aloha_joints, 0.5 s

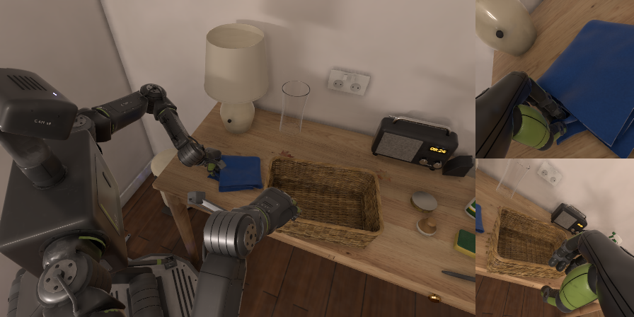R joints 95 71 -65 124 -93 68 -154, 440 -216 305, 21 12 -97, 84 49 24, 30, tips 15 24 124, 21 69 125, 4 70 125, -13 70 122, -28 72 109. L joints 73 44 -95 123 39 -105 124, 422 206 17, 2 2 -100, -71 -70 -2, 0, tips 15 -31 124, 21 -47 125, 5 -46 125, -13 -47 122, -28 -49 109. Torso joints 330. Camera 263 -506 863, 23 64 -73, 93 -36 -3
[1.266, 0.763, -1.662, 2.150, 0.672, -1.837, 2.161, 0.00, 0.015, -0.031, 0.124, 0.021, -0.047, 0.125, 0.005, -0.046, 0.125, -0.013, -0.047, 0.122, -0.028, -0.049, 0.109, 1.661, 1.244, -1.133, 2.161, -1.624, 1.181, -2.681, 0.32, 0.015, 0.024, 0.124, 0.021, 0.069, 0.125, 0.004, 0.070, 0.125, -0.013, 0.070, 0.122, -0.028, 0.072, 0.109, 0.330]

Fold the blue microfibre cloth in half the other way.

[1.316, 0.902, -1.582, 2.327, 0.790, -1.889, 2.128, 0.00, 0.021, -0.072, 0.104, 0.018, -0.025, 0.112, 0.005, -0.035, 0.119, -0.013, -0.047, 0.122, -0.028, -0.050, 0.109, 1.661, 1.245, -1.132, 2.162, -1.624, 1.181, -2.681, 0.32, 0.015, 0.024, 0.124, 0.021, 0.069, 0.125, 0.004, 0.070, 0.125, -0.013, 0.070, 0.121, -0.027, 0.072, 0.109, 0.330]
